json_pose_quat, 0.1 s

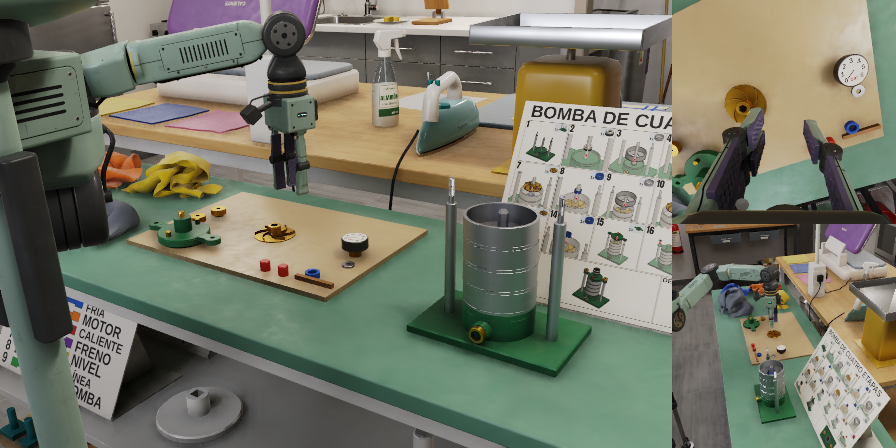R 697 31 129, 0 -1 -100, -36 -93 1, 42. Base. Camera -210 -719 495, 75 55 -36, 58 -81 -4
{"arm": {"position": [0.697, 0.031, 0.129], "rotation": [0.003, 0.983, -0.182, 0.000], "gripper": 0.042}, "base": [0.000, 0.000, 0.000]}

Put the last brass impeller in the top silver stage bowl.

{"arm": {"position": [0.709, 0.077, 0.108], "rotation": [0.000, 0.988, -0.152, 0.000]}}
